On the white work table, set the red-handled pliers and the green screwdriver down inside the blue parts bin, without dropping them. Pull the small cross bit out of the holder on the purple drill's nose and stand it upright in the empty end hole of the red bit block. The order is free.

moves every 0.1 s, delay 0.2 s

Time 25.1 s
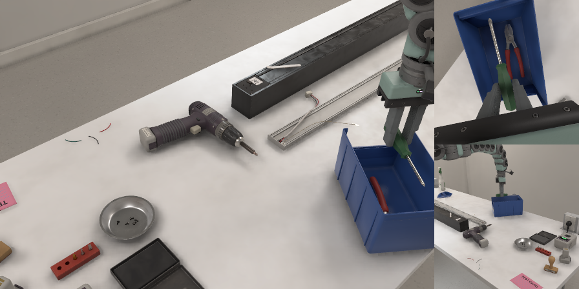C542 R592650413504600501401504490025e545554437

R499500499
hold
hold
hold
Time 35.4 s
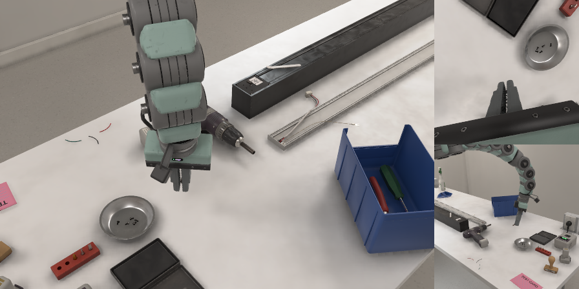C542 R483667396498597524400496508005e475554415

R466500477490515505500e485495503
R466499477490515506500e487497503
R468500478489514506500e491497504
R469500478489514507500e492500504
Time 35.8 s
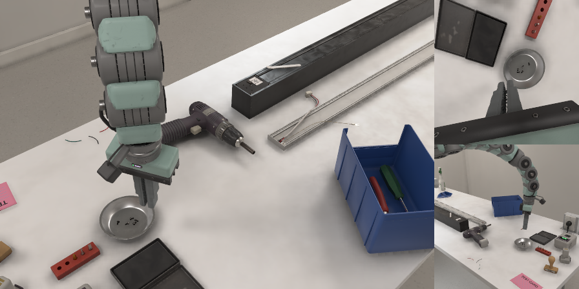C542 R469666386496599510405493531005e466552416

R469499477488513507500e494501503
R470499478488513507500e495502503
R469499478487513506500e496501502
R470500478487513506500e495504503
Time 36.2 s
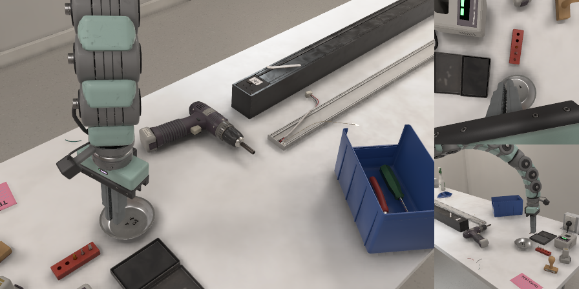C542 R455666377488599497415491551005e461553417

R469500480487512507500e495506505
R470499482486512507500e498507504
R470498483487512507500e498507503
R470498482488512507500e496511499
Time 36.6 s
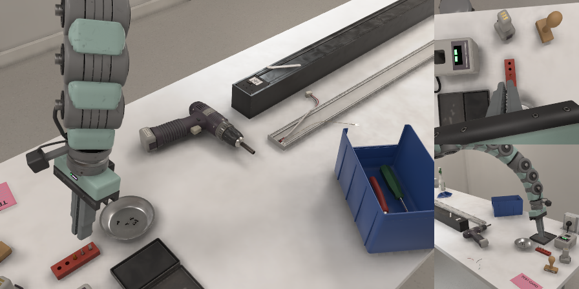C542 R441666368477596483427494568005e458554418

R478499486492509506500
R490499493
hold
hold
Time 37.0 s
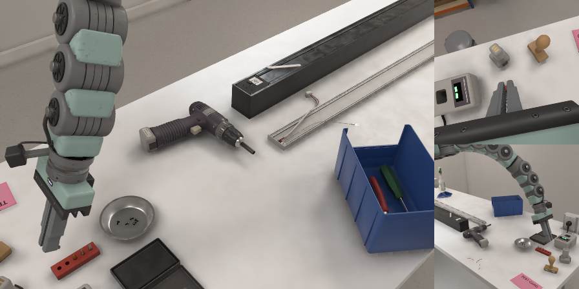C542 R429666361465590474439500579005e456558418

R500508499
R498516499
R498517499
R497512498
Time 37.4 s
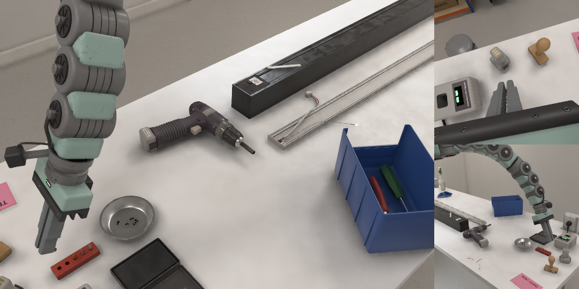C542 R428667360464589473440499580005e456560418

R498510498
R498509500
hold
R499501500
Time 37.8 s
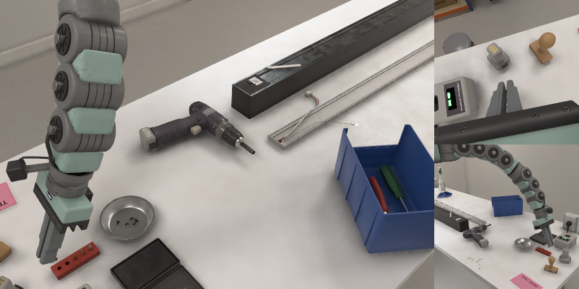C542 R428673360464589473440500580005e453566417

hold
hold
R503505502
R504511503
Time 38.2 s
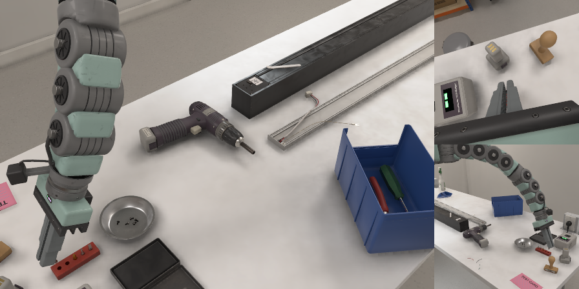C542 R427674360464589473439500580005e453567418

R504512503
R501509501
R499506499
R497503498
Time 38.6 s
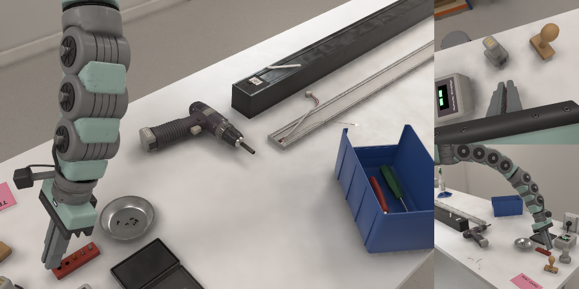C542 R428678361464589473439500580005e453570418

R497502497499500500500
R497501497
R498501499499500501500
R499500499498500502500
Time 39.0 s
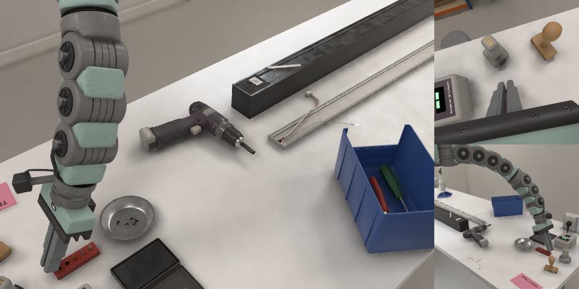C542 R427680360464589473440500580005e452573418

hold
hold
R500500499
hold
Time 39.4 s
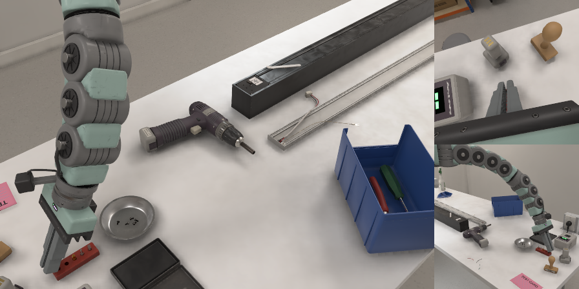C542 R427680360463588471440500580005e452574419

R500500500
hold
R499500501500500501500
R500501502496500506500
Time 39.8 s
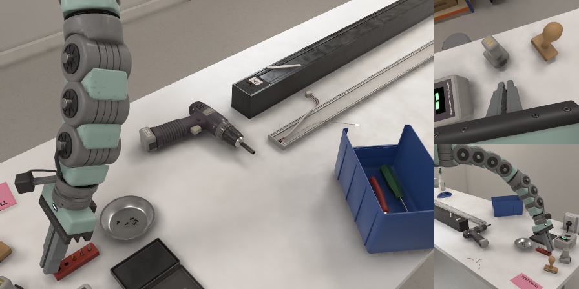C542 R427680360463588471440500580005e452574419

R502501503492500512500
R505501503489500515500e520525520
R505500501487500515500e521526518
R503499500487500515500e520528515
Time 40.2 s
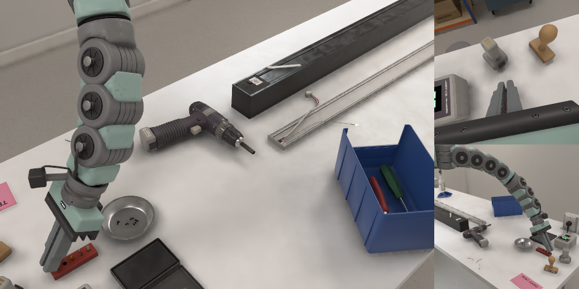C542 R427680361453581465440499580005e455577422

R503501501489500514500e520529510
R504502501493500510500
hold
R499502502
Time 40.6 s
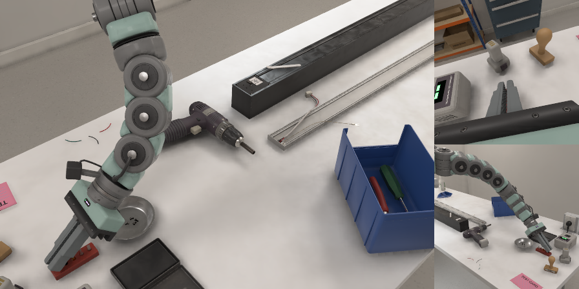C542 R429680361439563453439501580005e463588428

R499501500
hold
hold
R499500500500500500515
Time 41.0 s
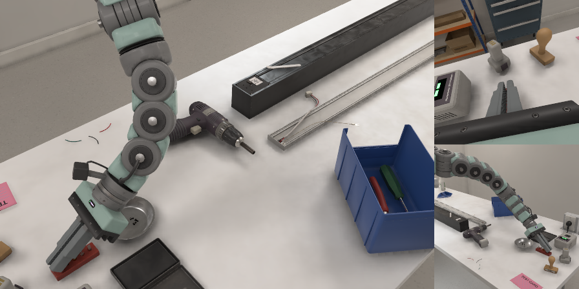C542 R429681361437562452439500580005e465591429

R499500500500500500509
hold
hold
hold
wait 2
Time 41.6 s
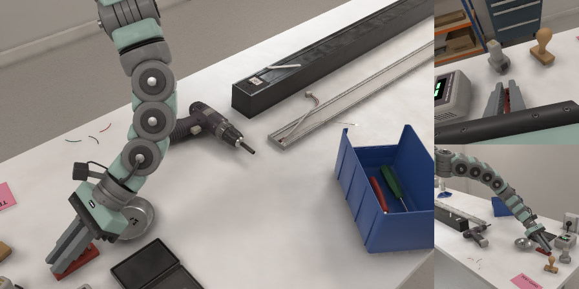C542 R429681361437562452439500580017e465591429

hold
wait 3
Re496506506
Re494510509
Re494510512
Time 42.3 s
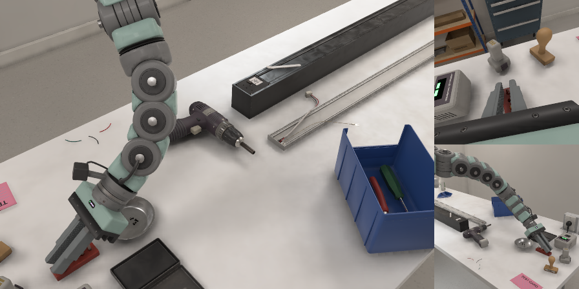C542 R429681361437562452439500580014e465591429

R502500500e496511510
Re497510510
Re497511511
Re498512510
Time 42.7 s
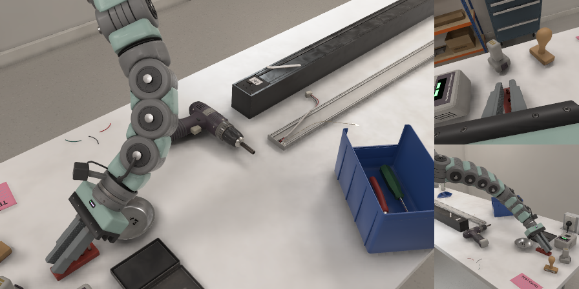C542 R429681361437562453440500580014e463595433

Re499511510
Re500510511
Re501510509
Re503511509
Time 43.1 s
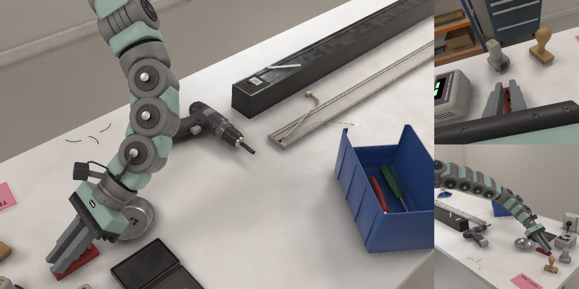C542 R429681361437562453440500580014e462600437

R500500499e504511509
Re505511509
Re505509508
Re506509508
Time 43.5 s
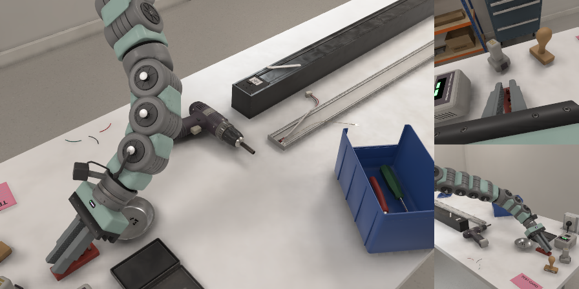C542 R429681361437562453440500580014e463605441

Re508509508
Re509509507
Re511509507
Re513509507
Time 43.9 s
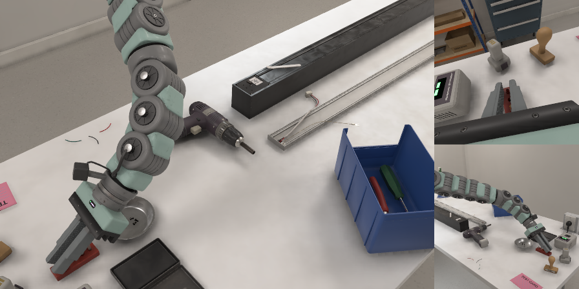C542 R429681361437562452439500580014e466609444

Re515508506
Re516508505
R499499500e516507504
Re516506503
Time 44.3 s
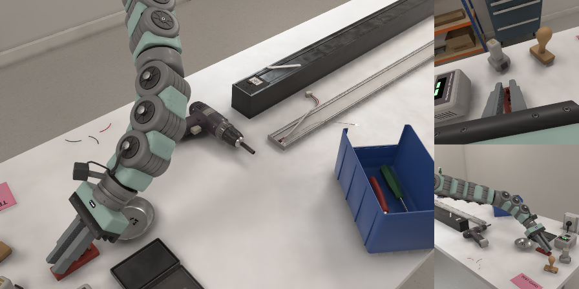C542 R429681361438562452440500580014e472612447

Re514505502
Re512505502
Re511505502
hold
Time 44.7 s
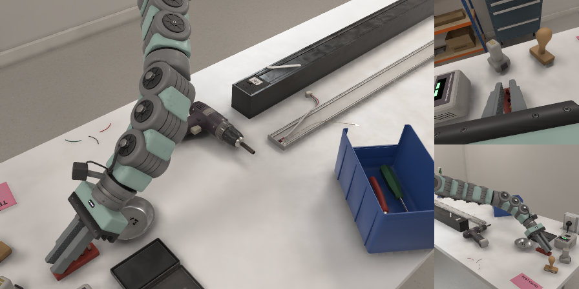C542 R429681361438562452439500580014e477614448

Re509505501
hold
Re508505500
R499500500
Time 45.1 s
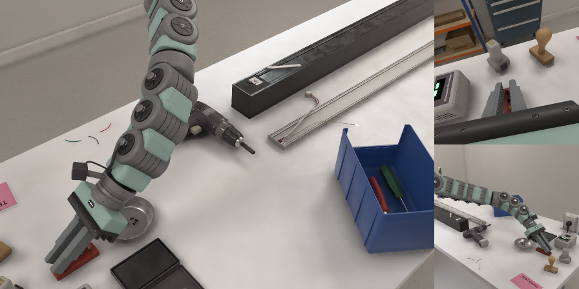C542 R429681361438562452439500579014e481616448

Re507506501
hold
hold
hold
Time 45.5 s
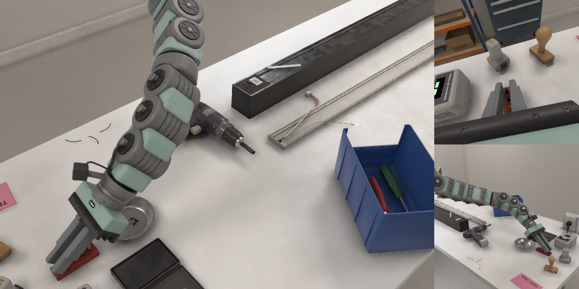C542 R429681361438562452439500579014e483618449

hold
Re507512503
hold
Re505510501
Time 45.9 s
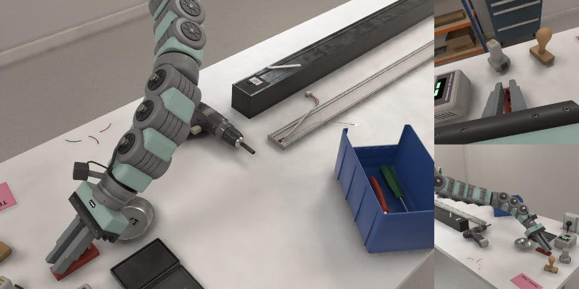C542 R429681361437562452440500580014e484618449

hold
Re502507502
hold
Re501507501
